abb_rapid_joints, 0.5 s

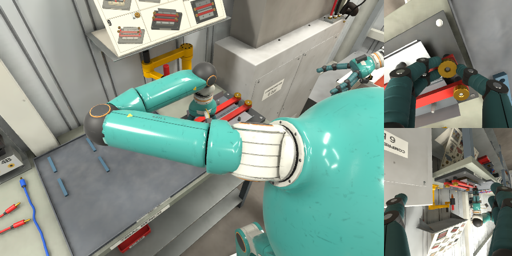R joints 13 59 27 119 111 -80 -137, 398 -284 151, 26 79 -56, -95 31 0, 126, tips 0 -75 146, 12 74 147, -12 74 147. L joints 72 80 -49 135 -94 90 156, 363 240 71, -1 0 -100, 10 99 0, 21, tips 0 20 145, 12 -18 147, -12 -17 147. Torso joints 412. Base. Camera -146 431 683, 64 -20 -74, -29 -96 0
T_ROB_R: MoveAbsJ [13.4,58.6,27.4,119.5,110.5,-80.2,-137.5], vmax, fine, tool0;
T_ROB_R: g_MoveTo 126.1;
T_ROB_R: Set_thumb [0.0,-74.9,145.6];
T_ROB_R: Set_index [11.5,73.7,146.7];
T_ROB_R: Set_middle [-11.5,73.7,146.7];
T_ROB_L: MoveAbsJ [71.7,79.9,-48.6,135.2,-94.0,90.4,156.0], vmax, fine, tool0;
T_ROB_L: g_MoveTo 20.9;
T_ROB_L: Set_thumb [0.0,20.3,145.0];
T_ROB_L: Set_index [11.5,-17.9,146.5];
T_ROB_L: Set_middle [-11.5,-17.5,146.7];
Set_torso [412.1];
Set_base [0.0,0.0,0.0];

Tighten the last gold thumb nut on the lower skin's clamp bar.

T_ROB_R: MoveAbsJ [13.4,58.7,27.4,119.5,110.6,-80.2,-137.4], vmax, fine, tool0;
T_ROB_R: Set_index [11.5,73.6,146.8];
T_ROB_R: Set_middle [-11.5,73.6,146.8];
T_ROB_L: MoveAbsJ [73.5,80.4,-50.5,135.1,-93.9,89.5,103.6], vmax, fine, tool0;
T_ROB_L: g_MoveTo 6.1;
T_ROB_L: Set_thumb [0.0,4.5,138.8];
T_ROB_L: Set_index [11.5,-5.4,142.0];
T_ROB_L: Set_middle [-11.5,-5.1,142.0];
